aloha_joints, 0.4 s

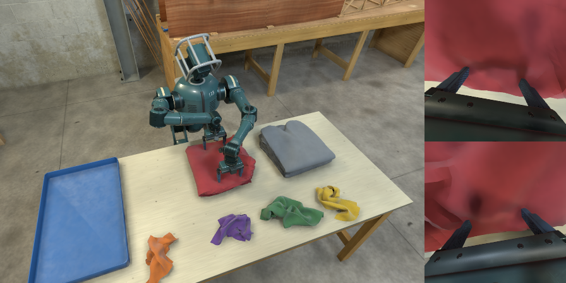R joints 113 14 -104 112 -72 75 93, 337 6 860, 0 0 -100, -1 -100 0, 110. L joints 96 -2 -93 43 -84 92 -135, 585 4 859, 0 0 -100, 0 100 0, 110. Torso joints 250. Base. Camera 1342 -356 1938, -67 23 -70, 33 95 0
[1.670, -0.027, -1.628, 0.755, -1.457, 1.602, -2.361, 1.00, 1.975, 0.247, -1.814, 1.958, -1.249, 1.305, 1.624, 1.00, 0.250, 0.000, 0.000, 0.000]

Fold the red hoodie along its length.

[1.668, -0.026, -1.629, 0.756, -1.459, 1.600, -2.360, 1.00, 1.972, 0.247, -1.816, 1.958, -1.252, 1.302, 1.625, 1.00, 0.250, 0.000, 0.000, 0.000]
